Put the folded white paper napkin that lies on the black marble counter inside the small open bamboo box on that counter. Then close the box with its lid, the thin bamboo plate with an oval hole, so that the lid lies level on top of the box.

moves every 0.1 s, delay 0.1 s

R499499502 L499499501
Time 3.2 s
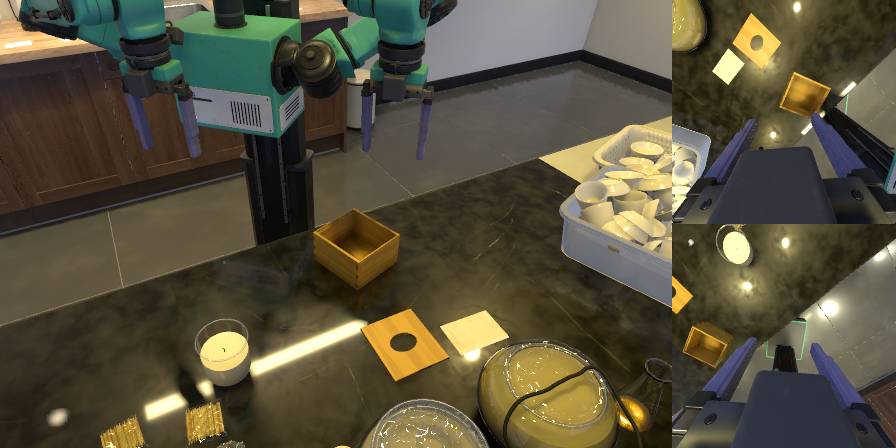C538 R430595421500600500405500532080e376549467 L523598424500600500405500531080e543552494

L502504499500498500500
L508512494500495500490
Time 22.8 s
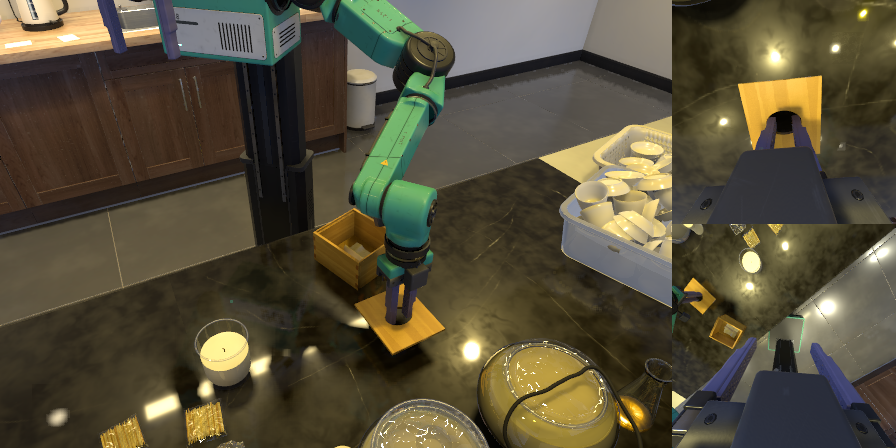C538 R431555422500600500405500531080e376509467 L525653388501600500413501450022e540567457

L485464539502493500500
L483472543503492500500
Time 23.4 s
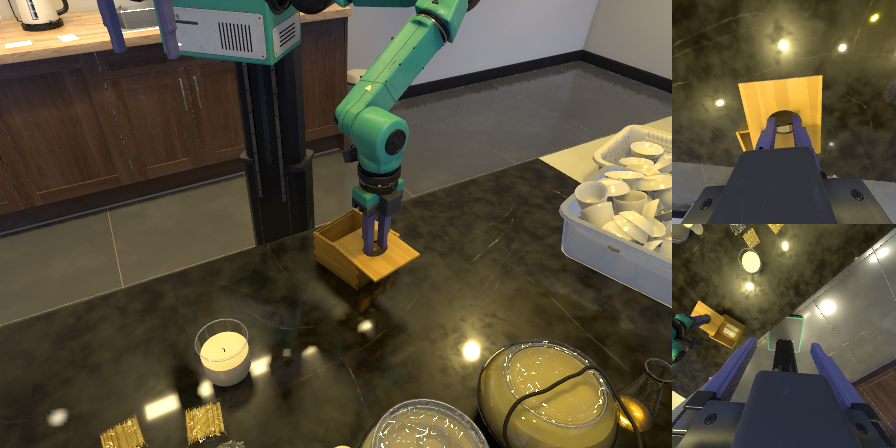C538 R430555421500600500405500532080e376509467 L515641416501600504423503437022e547533462

L483504547503494500500
L486508540502494500500
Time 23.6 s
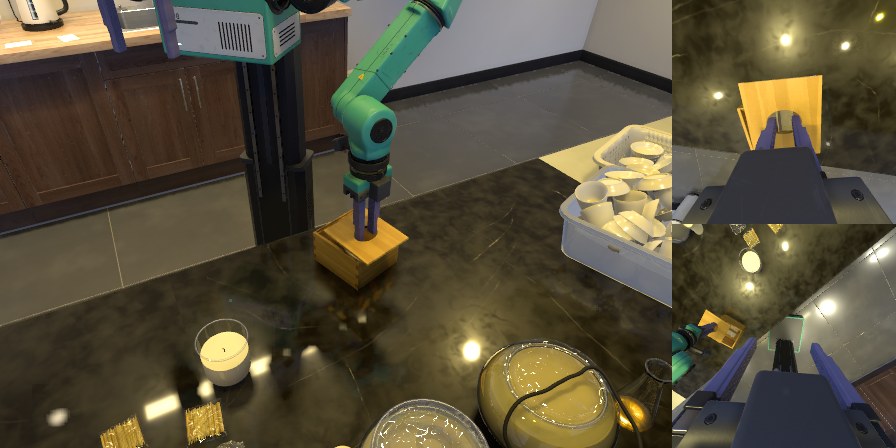C538 R430555422500600500405500531080e376509467 L511642426501600506425505434022e546529462

L489511529
L492511520501498500500
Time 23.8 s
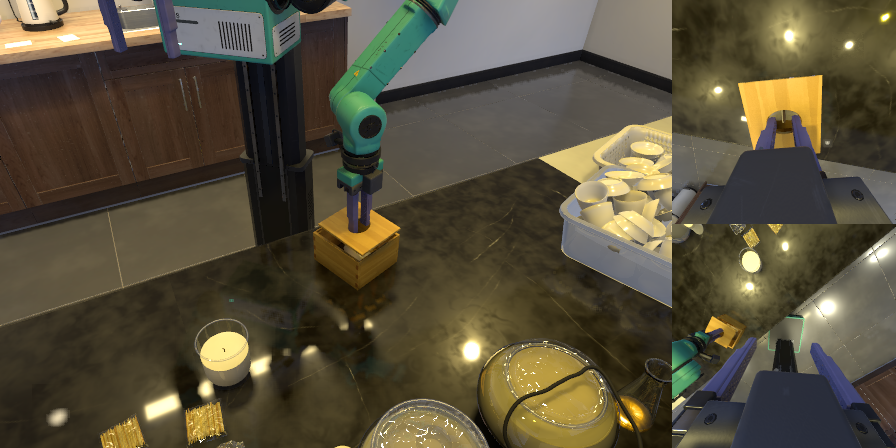C538 R430555422500600500405500531080e376509467 L509644433501600506428505431022e546529462

L495506511
L498501505
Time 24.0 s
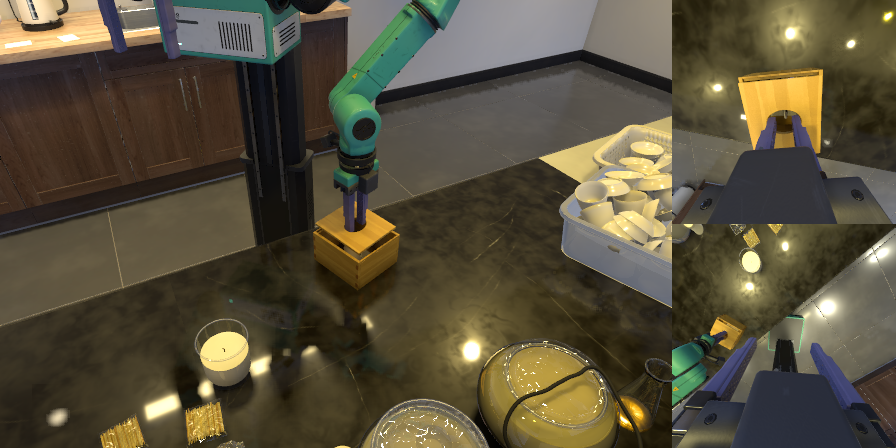C538 R431555421500600500405500531080e376509467 L508646435501600507428506431022e546531462

hold
hold
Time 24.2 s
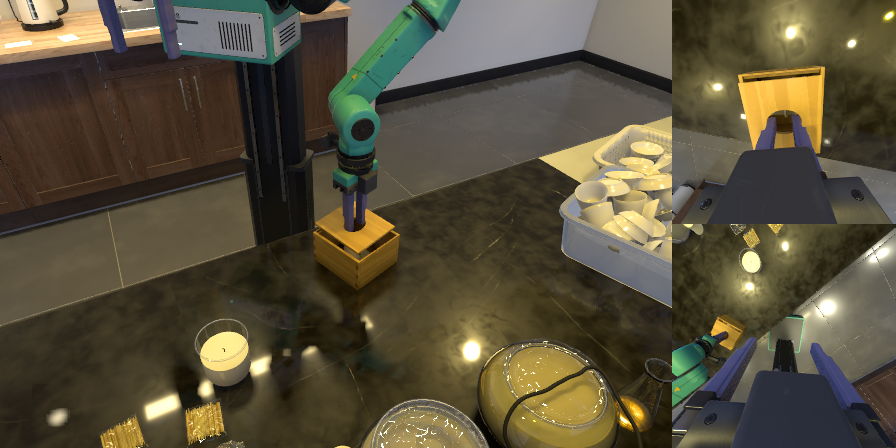C538 R431555421500600500405500531080e376509467 L508646435501600507428506431022e546531462

L499499501
hold
hold
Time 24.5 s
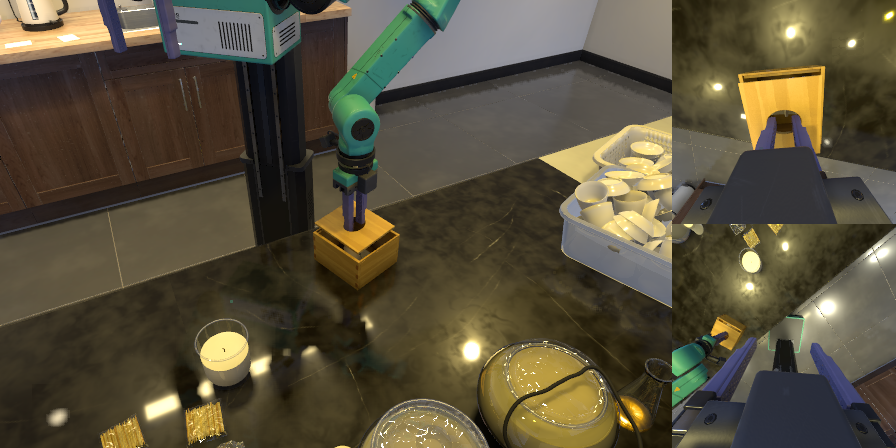C538 R430555421500600500405500531080e376509467 L508646435501600507428506431022e546531462

hold
hold
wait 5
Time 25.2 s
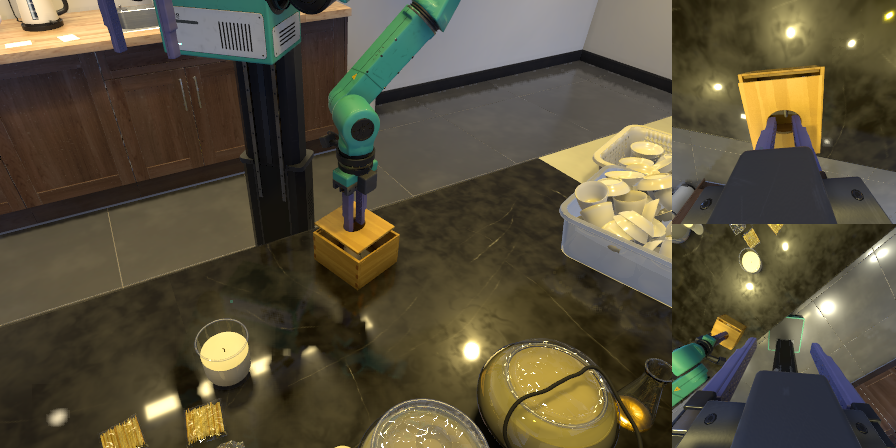C538 R430555421500600500405500531080e376509467 L508646435501600507428506431022e546531462

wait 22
L500500501
L501502501
L502504502501500500500
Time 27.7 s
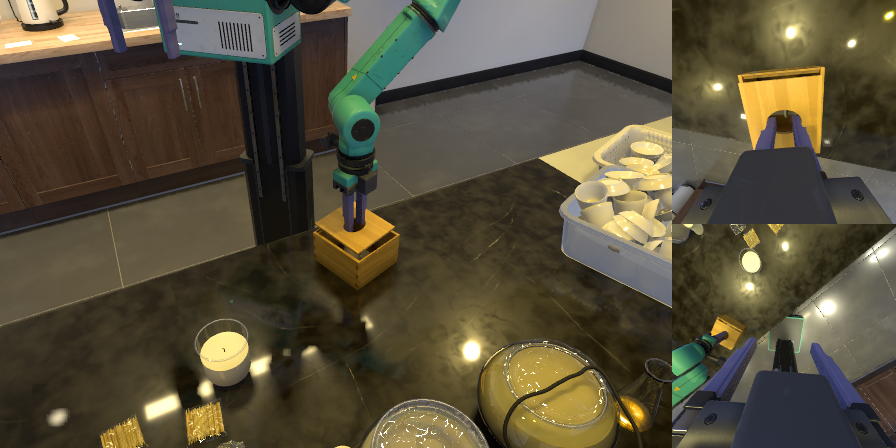C538 R430555421500600500405500531080e376509467 L508647435501600507428506431022e546531462

L501505502
L500505501
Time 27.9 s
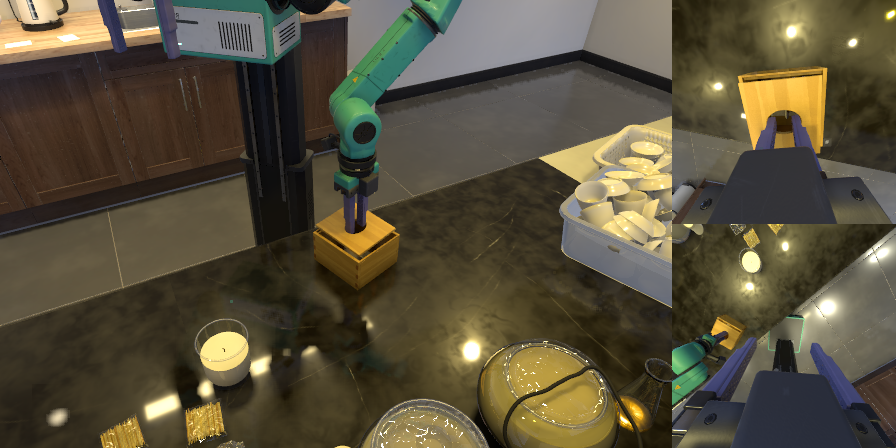C538 R430555421500600500405500531080e376509467 L509648435501600508428506431022e547532462

L500504500
L499502499
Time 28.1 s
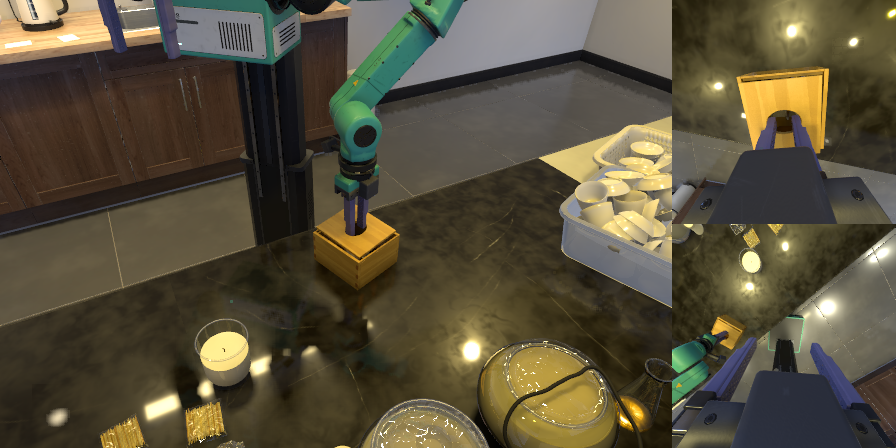C538 R431555421500600500405500531080e376509467 L509649435501600508428506431022e547534462

L499501498499501500500
L500502497498501500500
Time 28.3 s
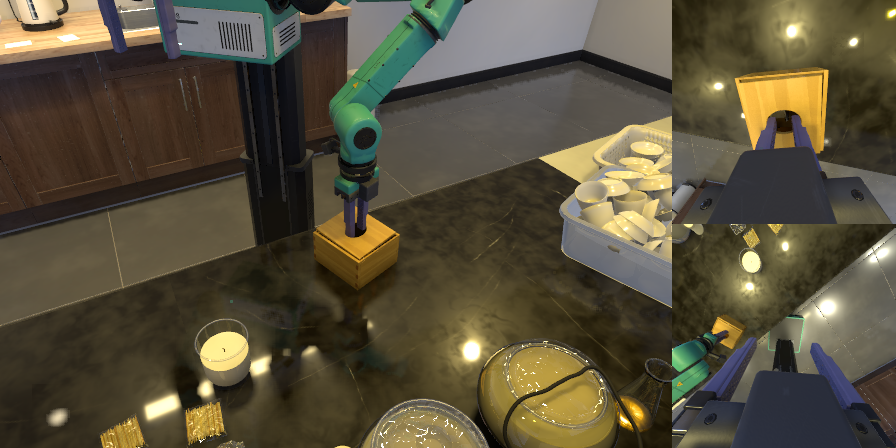C538 R430555421500600500405500531080e376509467 L509650434501600508428506431022e547535462

L500503498497500500500
L500503500496499500500
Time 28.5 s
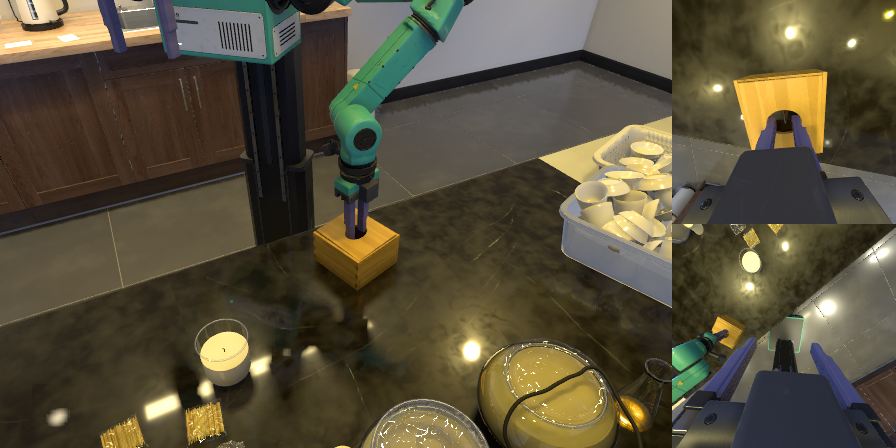C538 R430555422500600500405500531080e376509467 L509650434501600506428505431022e547535462

L500504502496500501500
L499504503497500501500
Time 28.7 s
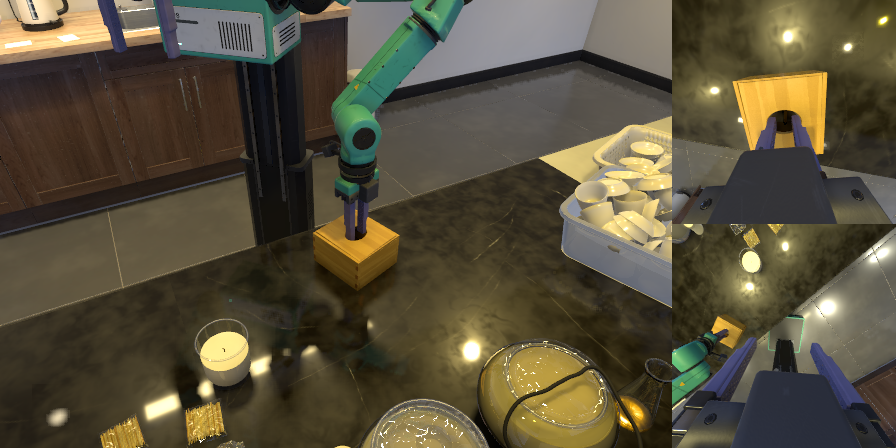C538 R430555422500600500405500531080e376509467 L509651433500600502428502431022e547534462

L499504503498500500500
L500499501501500500500
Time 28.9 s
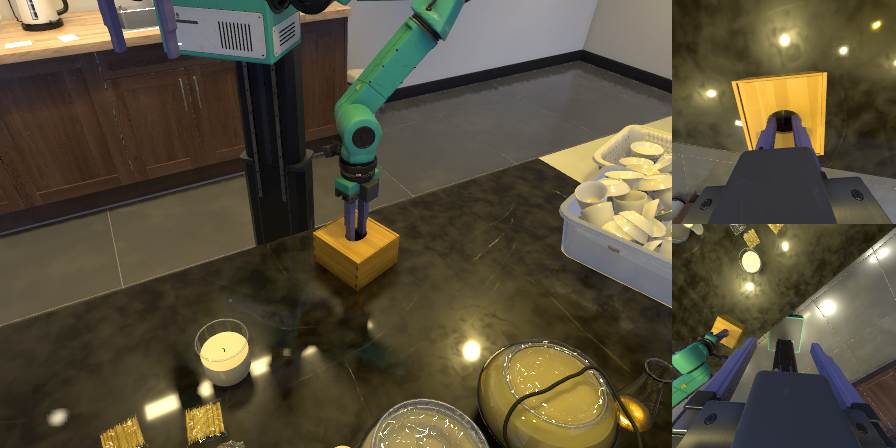C538 R430555422500600500405500531080e376509467 L509651433501600500428501431022e547535462

L500498502
hold
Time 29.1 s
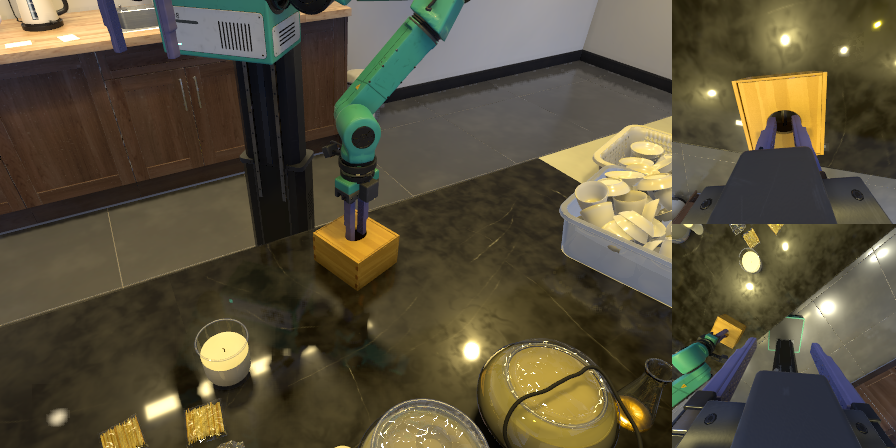C538 R430555421500600500405500531080e376509467 L509651433500600502428501431022e547534462

L499499502501500500500
hold
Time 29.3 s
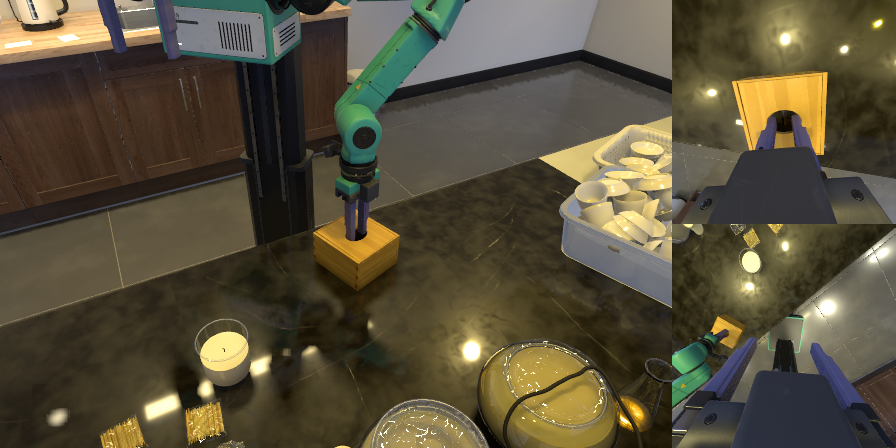C538 R431555421500600500405500531080e376509467 L509651433500600502428502431022e547534462

hold
hold
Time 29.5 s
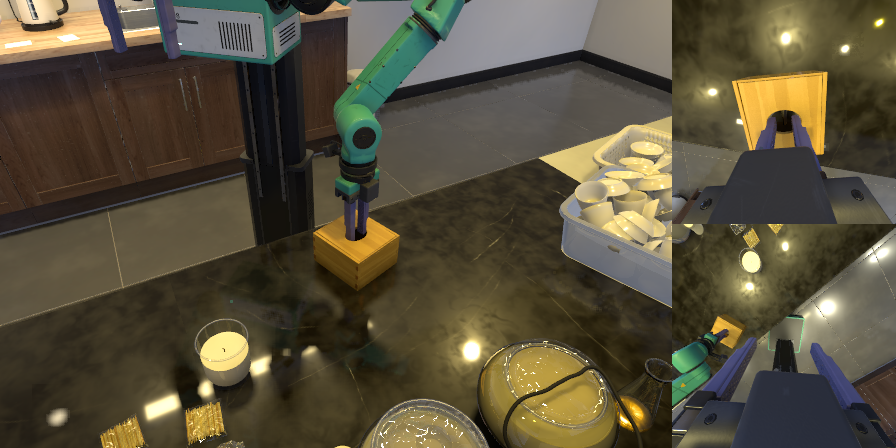C538 R430555421500600500405500531080e376509467 L509651433500600502428502431022e547534462

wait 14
L500500502500500500490
L499500502501500500490
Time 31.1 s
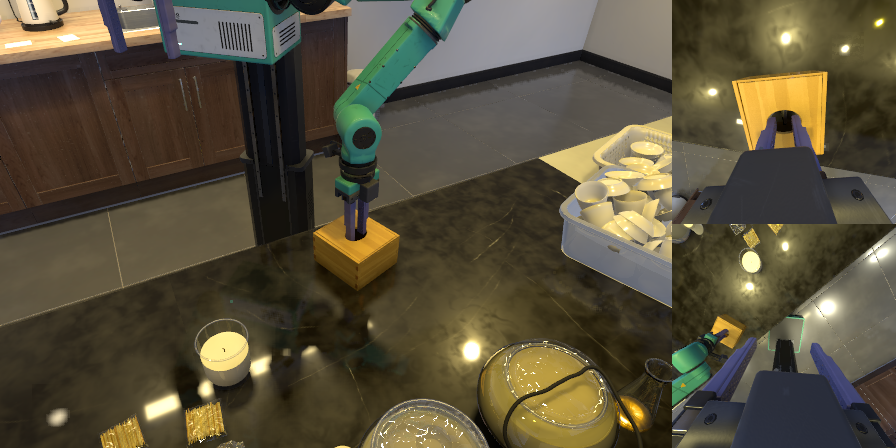C538 R430555421500600500405500531080e376509467 L509651433500600502428502431022e547534462

L499499502501500500490
hold
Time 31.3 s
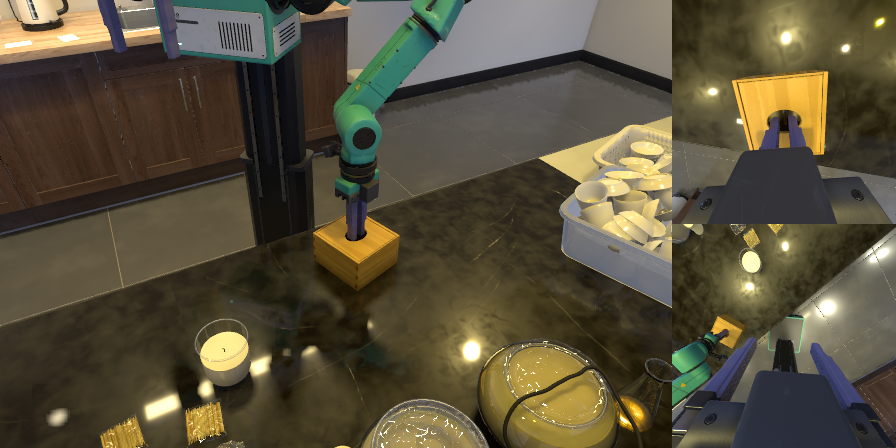C538 R430555421500600500405500531080e376509467 L509651434500600503428502431012e547535462

hold
L500493502
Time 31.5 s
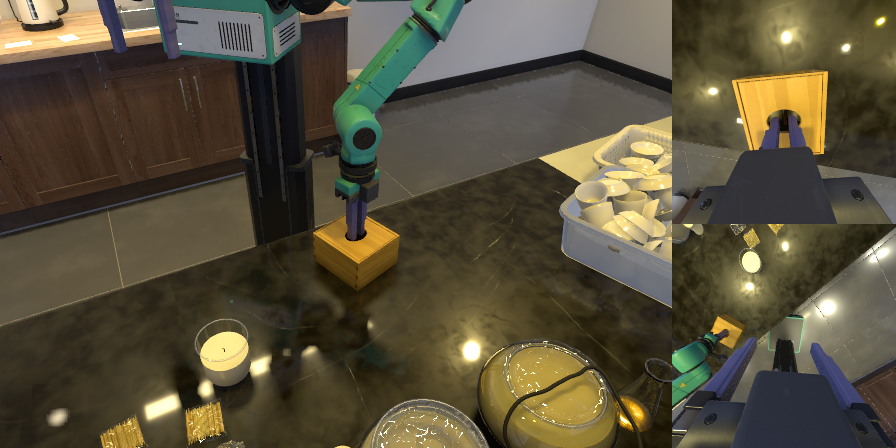C538 R430555421500600500405500531080e376509467 L509651434500600503428502431012e547534462

L500485502
L500475499500500500503
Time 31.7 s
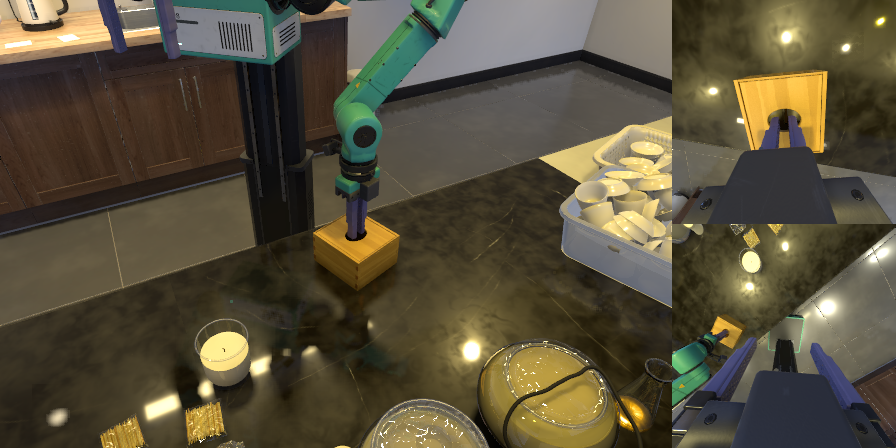C538 R431555421500600500405500531080e376509467 L509648434500600503428502431012e547531462

L501468494500500500523
L505465485
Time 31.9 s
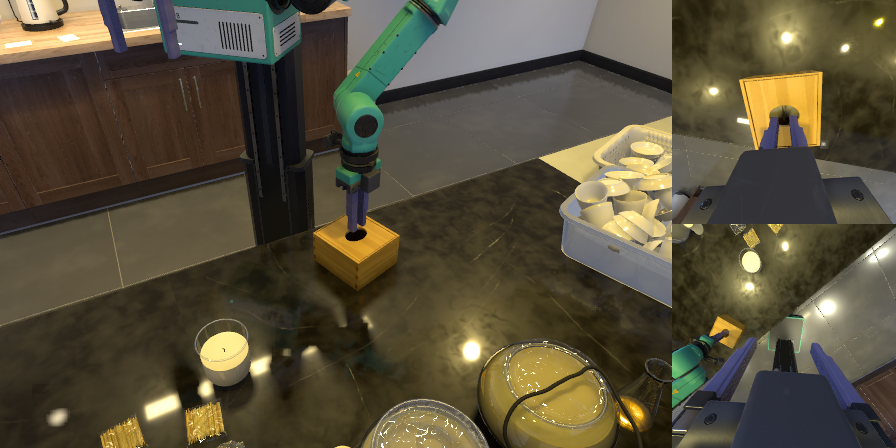C538 R431555421500600500405500531080e376509467 L509642432500600503428502431035e545525463

L510466476500500500528
L511469472
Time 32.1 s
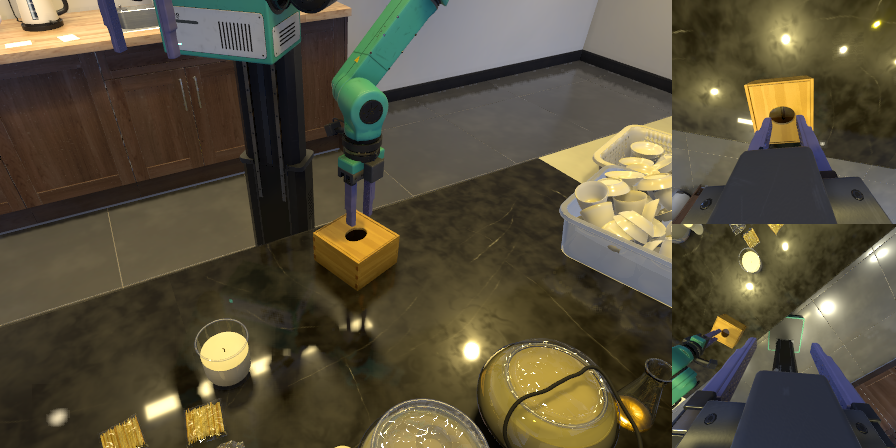C538 R430555422500600500405500531080e376509467 L511634427500600503428502431063e544519464

L509473474500500500517
L507478479
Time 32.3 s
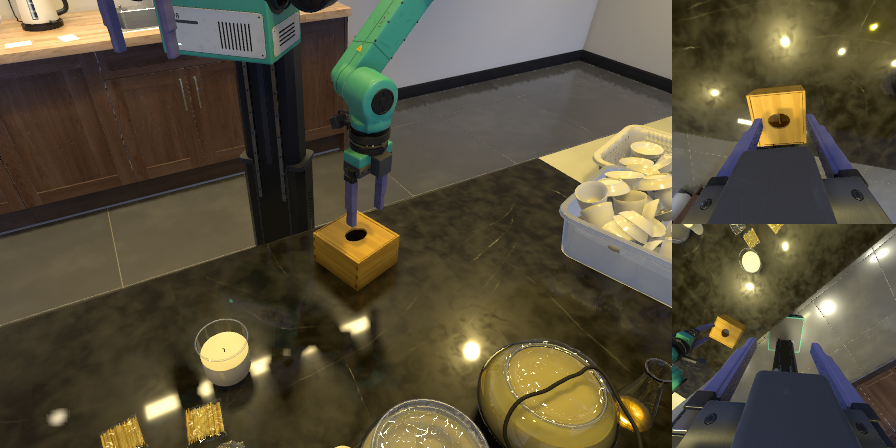C538 R430555421500600500405500531080e376509467 L513629421500600502428502431080e543517466

L506482484
L503488490
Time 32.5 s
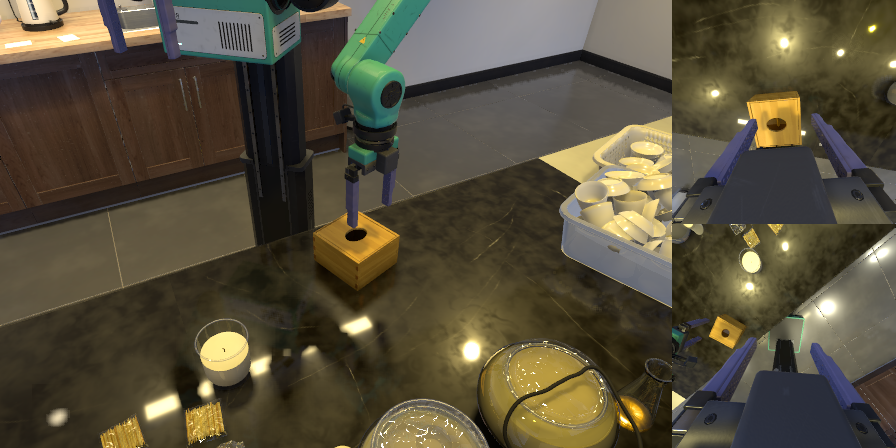C538 R431555421500600500405500531080e376509467 L515625417500600503428502431080e543517466

hold
L499498501
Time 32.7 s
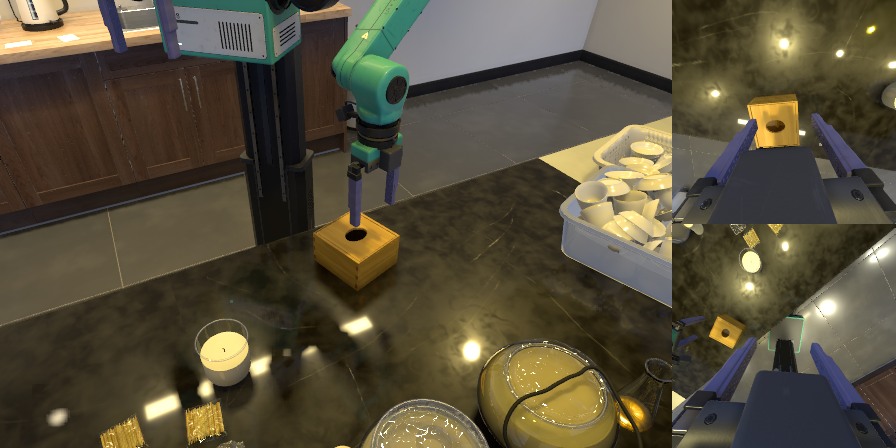C538 R431555421500600500405500531080e376509467 L515624416500600503428502431080e543517466

hold
hold
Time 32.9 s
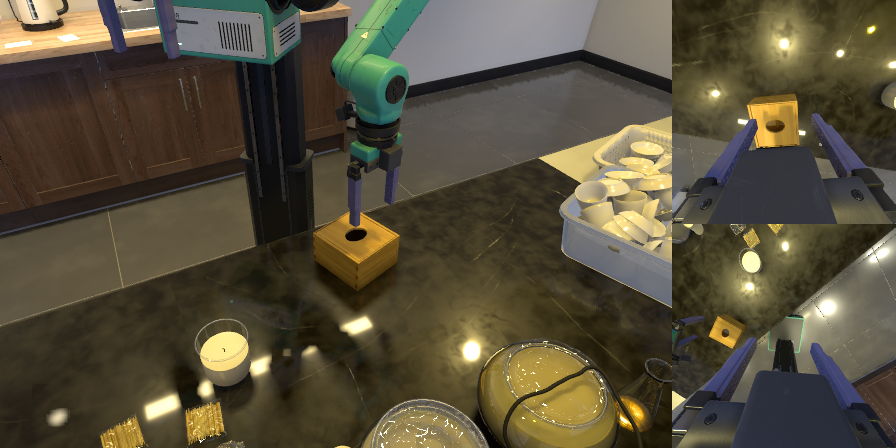C538 R430555422500600500405500531080e376509467 L515624416500600503428502431080e543517466

hold
hold
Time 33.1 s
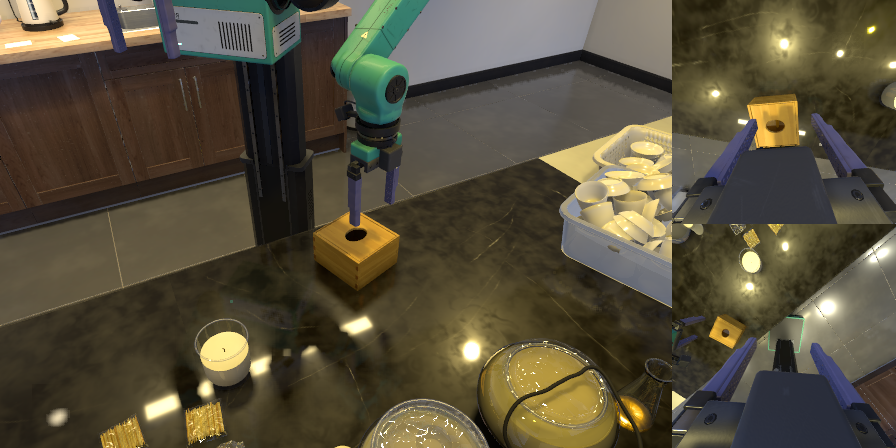C538 R430555421500600500405500531080e376509467 L515624416500600503428502431080e543517466

hold
hold
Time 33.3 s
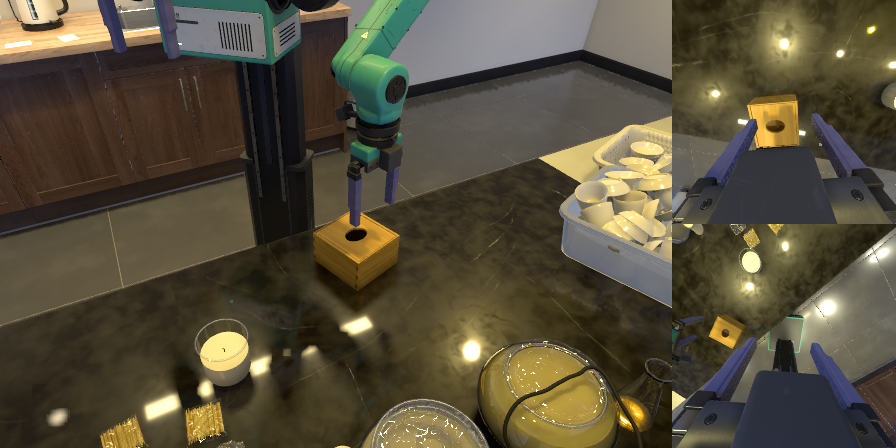C538 R430555421500600500405500531080e376509467 L515624416500600503428502431080e543517466

hold
hold
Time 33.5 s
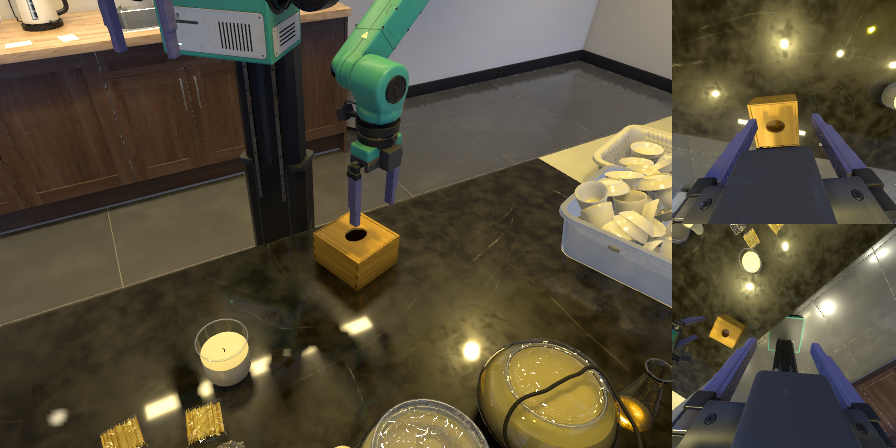C538 R430555421500600500405500531080e376509467 L515624416500600503428502431080e543517466

done
